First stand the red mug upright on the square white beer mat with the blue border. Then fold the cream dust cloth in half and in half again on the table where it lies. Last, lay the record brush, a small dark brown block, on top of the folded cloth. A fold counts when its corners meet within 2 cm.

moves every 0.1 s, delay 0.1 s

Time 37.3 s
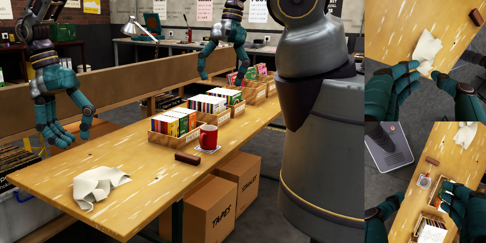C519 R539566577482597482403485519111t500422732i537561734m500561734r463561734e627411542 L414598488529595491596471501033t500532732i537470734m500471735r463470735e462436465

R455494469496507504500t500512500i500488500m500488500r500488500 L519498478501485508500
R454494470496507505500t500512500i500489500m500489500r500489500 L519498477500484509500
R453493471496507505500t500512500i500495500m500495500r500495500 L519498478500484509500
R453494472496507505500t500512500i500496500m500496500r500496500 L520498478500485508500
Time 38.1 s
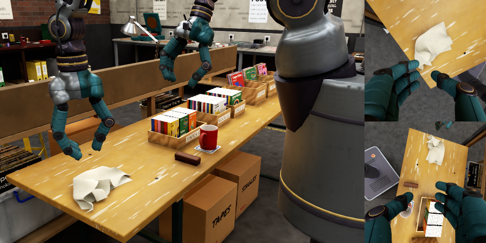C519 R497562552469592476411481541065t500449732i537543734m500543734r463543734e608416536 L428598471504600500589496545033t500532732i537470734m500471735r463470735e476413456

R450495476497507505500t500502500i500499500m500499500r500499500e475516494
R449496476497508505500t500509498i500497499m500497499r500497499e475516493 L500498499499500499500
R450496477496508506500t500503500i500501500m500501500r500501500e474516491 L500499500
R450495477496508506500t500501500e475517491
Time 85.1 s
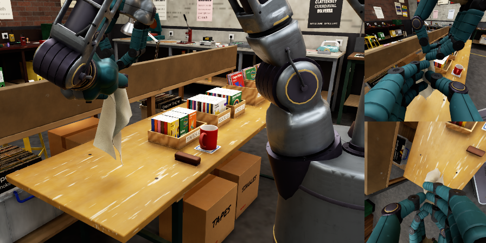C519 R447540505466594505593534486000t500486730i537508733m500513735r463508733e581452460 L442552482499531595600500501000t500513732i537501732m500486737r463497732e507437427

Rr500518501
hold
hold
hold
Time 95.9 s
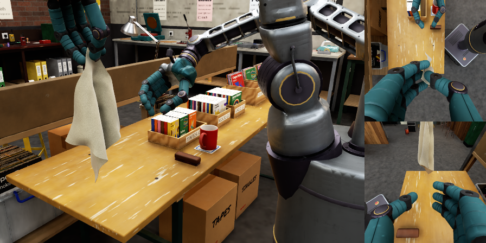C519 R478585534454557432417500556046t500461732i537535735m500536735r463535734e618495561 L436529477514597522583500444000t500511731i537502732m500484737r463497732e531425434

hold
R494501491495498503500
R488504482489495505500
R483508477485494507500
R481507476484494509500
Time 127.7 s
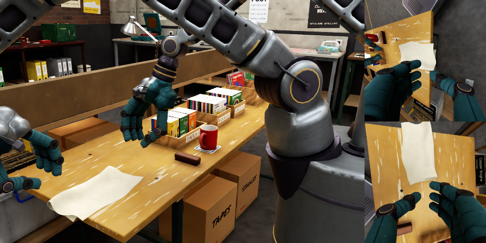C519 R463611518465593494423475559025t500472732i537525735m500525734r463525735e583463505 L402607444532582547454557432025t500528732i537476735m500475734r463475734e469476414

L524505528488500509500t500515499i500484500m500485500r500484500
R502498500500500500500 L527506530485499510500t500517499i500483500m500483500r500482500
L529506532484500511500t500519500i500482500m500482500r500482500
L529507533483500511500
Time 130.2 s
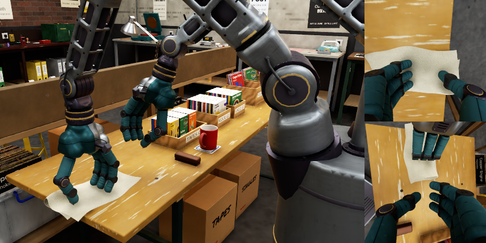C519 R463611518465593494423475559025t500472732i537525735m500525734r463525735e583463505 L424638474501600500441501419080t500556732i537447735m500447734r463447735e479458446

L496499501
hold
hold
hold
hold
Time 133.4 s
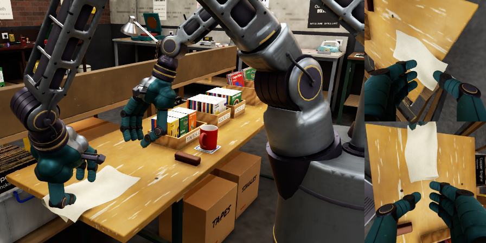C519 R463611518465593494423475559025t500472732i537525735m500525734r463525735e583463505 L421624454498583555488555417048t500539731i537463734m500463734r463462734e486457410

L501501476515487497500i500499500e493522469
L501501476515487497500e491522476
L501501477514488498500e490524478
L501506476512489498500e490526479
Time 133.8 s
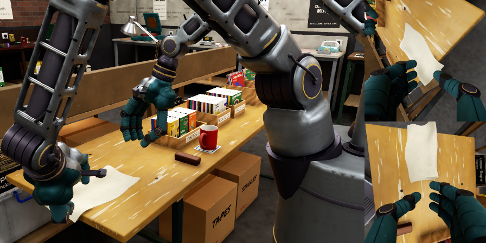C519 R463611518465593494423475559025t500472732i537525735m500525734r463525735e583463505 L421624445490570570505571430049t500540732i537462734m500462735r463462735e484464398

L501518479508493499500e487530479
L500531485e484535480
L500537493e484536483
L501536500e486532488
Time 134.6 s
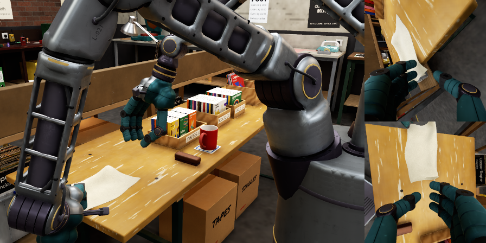C519 R463611518465593494423475559025t500472732i537525735m500525734r463525735e583463505 L420644441485563576512578438049t500540732i537462734m500462735r463462735e475486386

L502499512
L502497513
L502495512
L502493511
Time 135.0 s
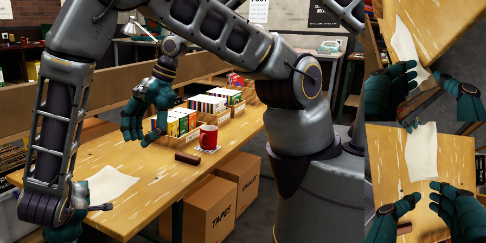C519 R463611518465593494423475559025t500472732i537525735m500525734r463525735e583463505 L421644446485564575512577437049t500540732i537462734m500462735r463462735e474485387

L501490509
L501487507
L501485504
L501486501
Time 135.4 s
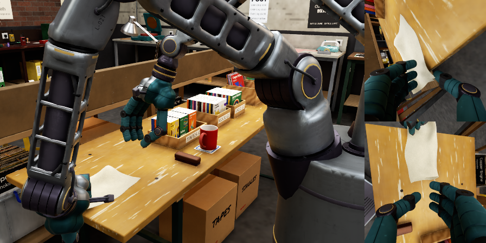C519 R463611518465593494423475559025t500472732i537525735m500525734r463525735e583463505 L421641450484564575512577437049t500540732i537462734m500462735r463462735e475482390

L501491500
hold
hold
hold
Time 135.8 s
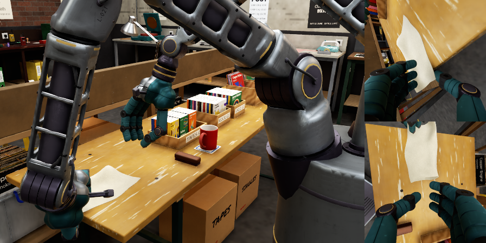C519 R463611518465593494423475559025t500472732i537525735m500525734r463525735e583463505 L421638450485564575512577437049t500540732i537462734m500462735r463462735e476479391

L502499498t500497500i500503500m500504500r500504500
L502500496t500495500i500505500m500506500r500505500
L502501495t500495500m500506500r500505500
L501501496t500495500i500505500m500506500r500505500
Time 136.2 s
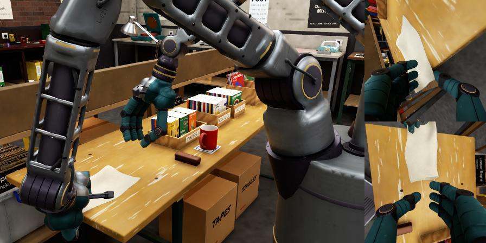C519 R463611518465593494423475559025t500472732i537525735m500525734r463525735e583463505 L421639450485564575512577437042t500537732i537466734m500467735r463466735e476479391

L501501496t500495500i500505500m500506500r500505500
L502501496t500495500i500505500m500506500r500505500
L502501495t500495500i500505500m500506500r500505500
L502501496t500495500i500505500m500506500r500505500
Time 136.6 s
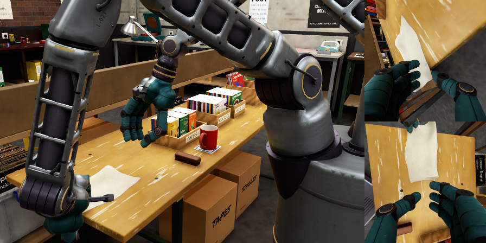C519 R463611518465593494423475559025t500472732i537525735m500525734r463525735e583463505 L421640448485564575512577437029t500531732i537471734m500474735r463472735e476480390

L502501496t500495500i500505500m500506500r500505500
L502500496t500495500i500505500m500506500r500505500
L501499497t500495500i500505500m500506499r500505500
Lt500496500i500505500m500506499r500505500
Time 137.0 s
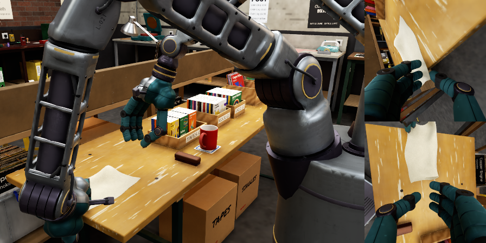C519 R463611518465593494423475559025t500472732i537525735m500525734r463525735e583463505 L422641447485564575512577437016t500525732i537477734m500481735r463478735e476481389

Lt500496500i500505500m500506500r500505500
Lt500496500i500505500r500505500
L501498499t500496500i500505500m500505500r500505500
Lt500495500i500505500m500506500r500505500
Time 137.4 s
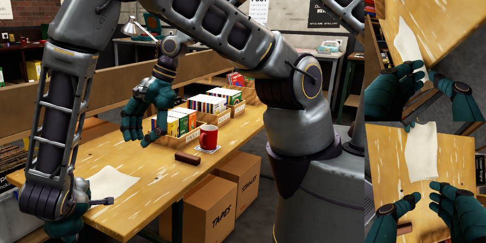C519 R463611518465593494423475559025t500472732i537525735m500525734r463525735e583463505 L422641447485564575512577437006t500521732i537483735m500487735r463484735e475482389

Lt500495500i500505500r500505500
Lt500494500i500505500m500502499r500506500
Lt500499499i500505500r500506500
Li500505500r500506500
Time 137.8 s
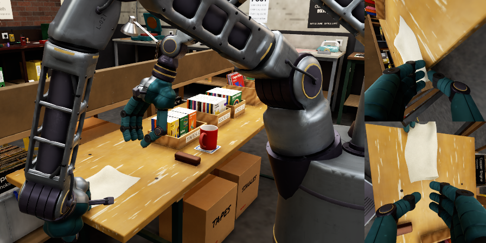C519 R463611518465593494423475559025t500472732i537525735m500525734r463525735e583463505 L422641447485564576512577437005t500519733i537489735m500486736r463490735e476481389

Lt500500499i500505500
Lt500491498i500501499m500506498r500502499
Lt500486496i500502498m500508497r500503498
Lt500483494i500504497m500510496r500504497
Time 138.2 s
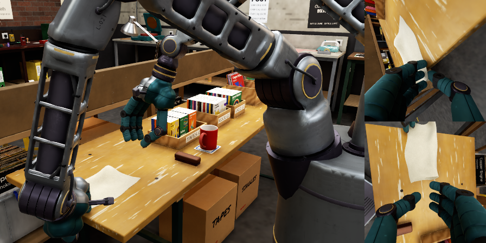C519 R463611518465593494423475559025t500472732i537525735m500525734r463525735e583463505 L422641447485564576512577437004t500518733i537493734m500486736r463495734e475482389

Lm500512496r500504498
hold
Lt500487494
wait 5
L499490500
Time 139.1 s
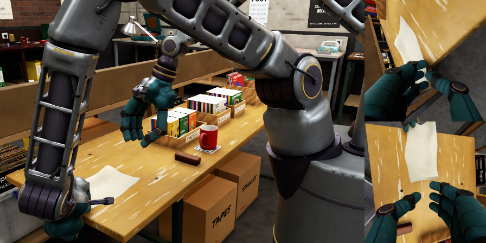C519 R463611518465593494423475559025t500472732i537525735m500525734r463525735e583463505 L422640447485563576512577438002t500515732i537494733m500484736r463499732e476482389

L496480501
L493473502i500503499
L491472504
L486476508
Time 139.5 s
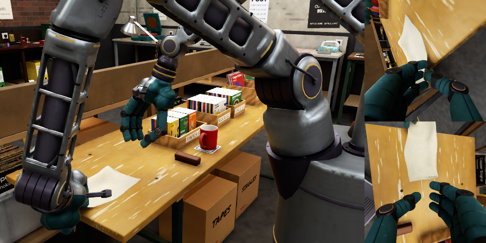C519 R463611518465593494423475559025t500472732i537525735m500525734r463525735e583463505 L420634447484564575512577437000t500513731i537496732m500485736r463499732e477476391

L482484510
L482498509
L487510505
L496516499
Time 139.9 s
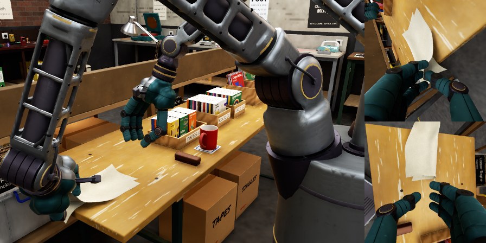C519 R463611518465593494423475559025t500472732i537525735m500525734r463525735e583463505 L413629451485564575512576437000t500513731i537497732m500485736r463499732e477474396

L505515494
L509511492
L508508495
L504504497
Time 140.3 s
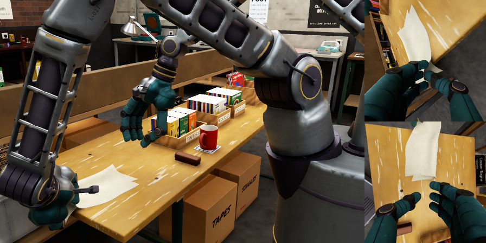C519 R463611518465593494423475559025t500472732i537525735m500525734r463525735e583463505 L413635450485564576512577437000t500513731i537497732m500485736r463499732e475479393

hold
hold
hold
hold
R496501489502500500500
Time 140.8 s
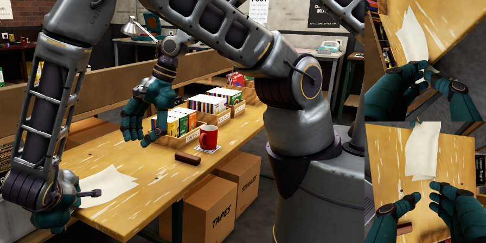C519 R463611518465593494423475559025t500472732i537525735m500525734r463525735e583463505 L414637449485564576512577437000t500513731i537497732m500484736r463499732e474480392

R491505478505500499500
R486510464508500499500
R482512457510501499500
R480514452511501499500
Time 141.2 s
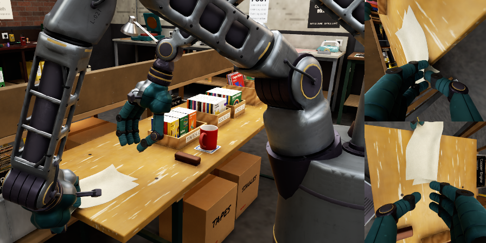C519 R460614511466594498423473558025t500472732i537525735m500525734r463525735e578464496 L414637449485564575512577437000t500513731i537497732m500485736r463499732e474480392

R479515450511501498500
R480519452509501499500
R482522457506500500500
R488526470504500501500
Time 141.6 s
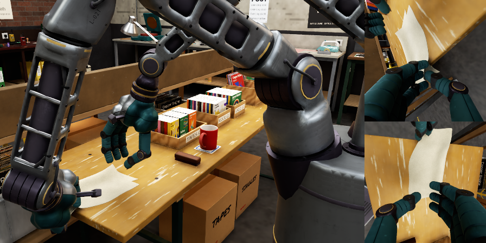C519 R451621492469594510423468555025t500472732i537525735m500525734r463525735e566470468 L413637449485564575512577437000t500513731i537497732m500484736r463499732e474480392

R494528483 L502498500
R499523493
R501516498
R501510499
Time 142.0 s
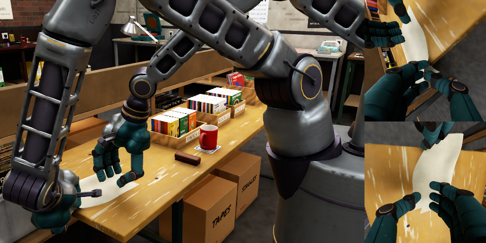C519 R447632483469594514423467554025t500472732i537525735m500525734r463525735e560479458 L414637449484564575512577437000t500513731i537497732m500484736r463499732e475480392

R502509499
R501505500
hold
R501498500
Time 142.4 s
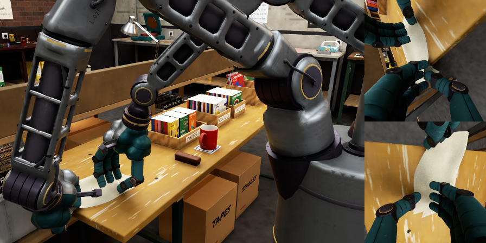C519 R447637483468594514423466554025t500472732i537525735m500525734r463525735e559481458 L414637449485564575512577437000t500513731i537497732m500484736r463499732e475480392

L501498499
hold
hold
R501498500
L501498500
hold
R501498500
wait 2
R501499500
R501500500
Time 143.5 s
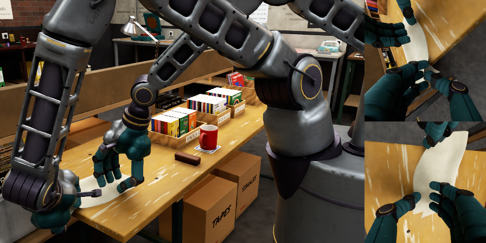C519 R447637483468594514423466554025t500472732i537525735m500525734r463525735e559481459 L414637449485564575512577437000t500513731i537497732m500484736r463499732e475480392

hold
hold
R501499503
R501499507
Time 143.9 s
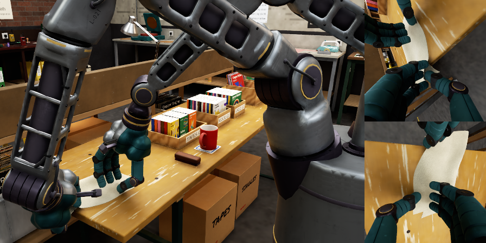C519 R447637483468594514423466554024t500473732i537525735m500525734r463525735e559481459 L414637449485564575512577437000t500513731i537497732m500485736r463499732e475480392

R501499509
R501499509
R500499508
R500499508
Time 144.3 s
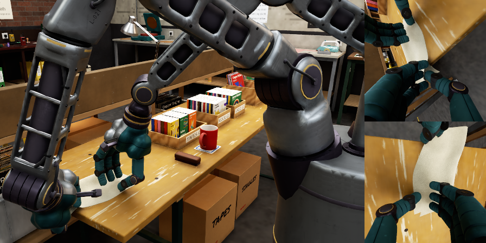C519 R447637487468594514423466554024t500473732i537525735m500525734r463525735e558482461 L414637449485564575512577437000t500513731i537497732m500485736r463499732e475480392

R500499509
R500499509
hold
R500499501
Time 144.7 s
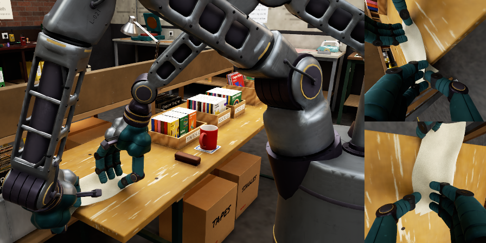C519 R446637491468594513423466554024t500473732i537525735m500525734r463525735e558482464 L414637449485564575512577437000t500513731i537497732m500484736r463499732e475480392

hold
hold
hold
R499499502 L501498500
R497499505 L501499501
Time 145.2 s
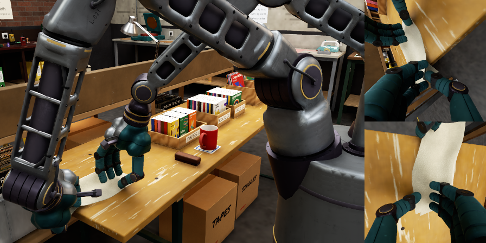C519 R446637491468594514423466554024t500473732i537525735m500525734r463525735e558482464 L414637449485564575512577437000t500513731i537497732m500484736r463499732e475480392

R496499507
R496499507 L502499501
R496498506t500499500 L502499501
R496498506
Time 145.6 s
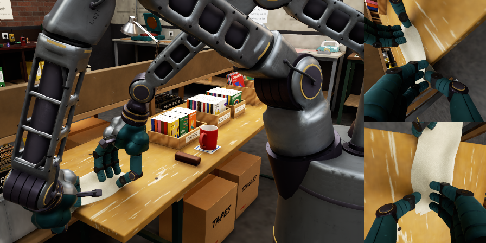C519 R444637493468594514423466554024t500473732i537525735m500525734r463525735e557484466 L414637450485564575512577437000t500513731i537497732m500484736r463499732e474480392

hold
hold
hold
hold
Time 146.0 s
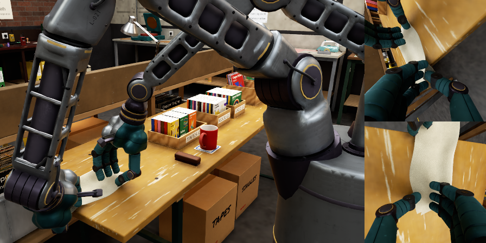C519 R443637495468594513423466554024t500473732i537525735m500525734r463525735e557485467 L414637450485564575512577437000t500513731i537497732m500484736r463499732e474480392

hold
L501497500t500491496i500500499m500512496r500499500
L501496500t500499498i500493501m500505497r500492501
L501495500t500509500i500483502m500495498r500481502
